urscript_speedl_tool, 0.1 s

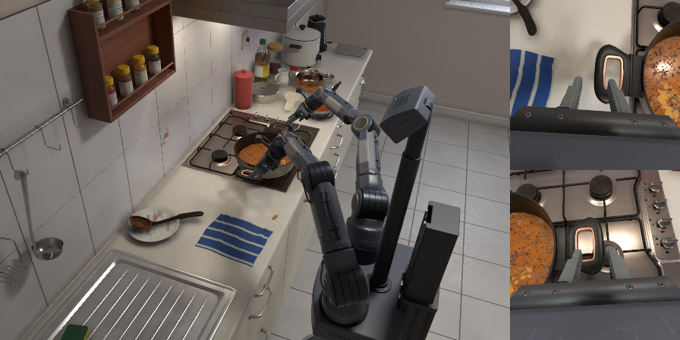R 196 1143 1970, -62 74 24, 36 0 93, 40. L 32 1140 1546, -54 81 21, 36 0 93, 39. Camera 1296, 2 59 81, 100 -3 0

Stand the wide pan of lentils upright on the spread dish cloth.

speedl(in_tool([-0.010, 0.005, -0.004, 0.00, 0.00, 0.00]), a=5) # right
rq_move(162) # right
speedl(in_tool([0.005, 0.007, 0.004, 0.00, 0.00, 0.00]), a=5) # left
rq_move(164) # left
